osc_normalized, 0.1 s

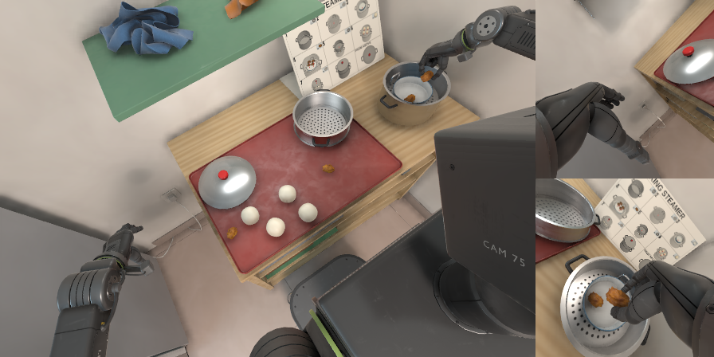R 451 -566 176, -9 0 -100, 99 12 -9, 14, tips 13 20 104, 13 58 105, 5 36 58, -8 35 51, -18 33 46. L 448 405 208, 9 -1 -100, -99 14 -9, 81, tips 13 10 103, 18 -89 104, 3 -90 105, -11 -90 102, -24 -88 86. Base. Camera 133 146 793, 44 -15 -89, -53 -84 -13

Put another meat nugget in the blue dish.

[0.016, -0.046, -0.100, 0.004, 0.000, -0.048, 1.00, 0.000, 0.000, 0.000, 0.000, 0.000, 0.000, 0.000, 0.000, 0.000, 0.000, 0.000, 0.000, 0.000, 0.000, 0.000, 0.001, -0.002, 0.000, 0.000, 0.000, 0.000, -1.00, 0.000, 0.000, 0.000, 0.000, 0.000, 0.000, 0.000, 0.000, 0.000, 0.000, 0.000, 0.000, 0.000, 0.000, 0.000, 0.000, 0.000, 0.000]
